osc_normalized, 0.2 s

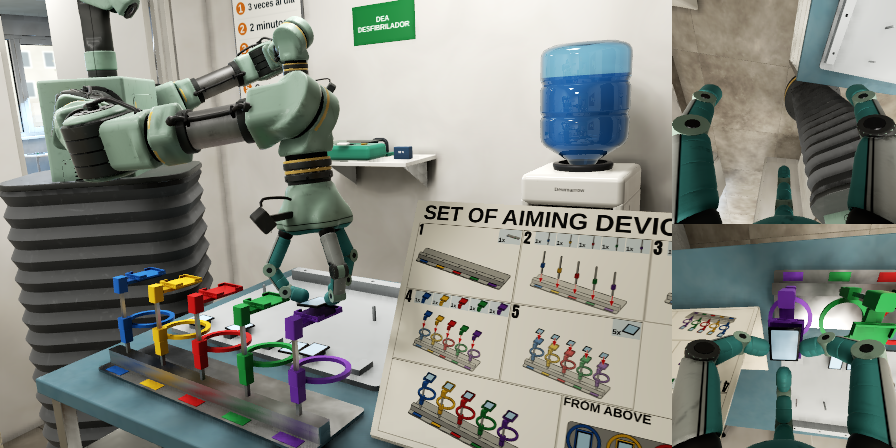R 467 -666 156, 5 -11 -99, -33 93 -12, 34, tips 0 -26 133, 23 14 133, -19 11 131. L 448 64 307, 0 0 -100, 0 -100 0, 142, tips 0 82 147, 71 -41 147, -71 -41 147. Base. Camera 455 -1375 407, 4 98 -21, 100 -6 -6

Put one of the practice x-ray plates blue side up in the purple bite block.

[-0.003, -0.001, 0.022, 0.033, 0.052, -0.013, 0.73, 0.000, 0.000, 0.000, 0.000, 0.000, 0.000, 0.000, 0.000, 0.000, 0.000, 0.000, 0.000, 0.000, 0.000, 0.000, -1.00, 0.000, 0.000, 0.000, 0.000, 0.000, 0.000, 0.000, 0.000, 0.000, 0.000, 0.000, 0.000]
